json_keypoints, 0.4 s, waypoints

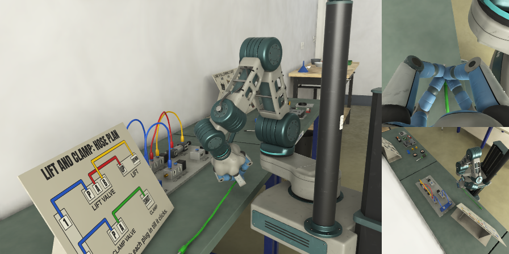R 288 86 55, 19 -68 -71, -82 29 -50, 6, tips 0 -11 151, 6 0 149, 0 14 153, -14 0 153. Base. Camera -464 916 521, 74 -62 -26, -65 -76 -3
{"arm": {"points": [265.0, 167.1, 140.3, 298.6, 82.2, 61.4, 277.4, 89.7, 48.5], "thumb": [0.0, -11.2, 151.3], "index": [5.8, 0.0, 149.0], "middle": [0.0, 13.7, 153.4], "ring": [-14.4, 0.0, 153.3]}, "base": [0.0, 0.0, 0.000]}

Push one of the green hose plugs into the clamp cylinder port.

{"arm": {"points": [296.6, 130.8, 158.1, 315.5, 58.1, 64.0, 299.7, 67.3, 55.9], "thumb": [0.0, -0.1, 144.3], "index": [-10.4, 0.0, 137.7], "middle": [0.0, -12.7, 135.3], "ring": [11.7, 0.0, 135.6]}, "base": [-0.5, 0.0, 0.000]}
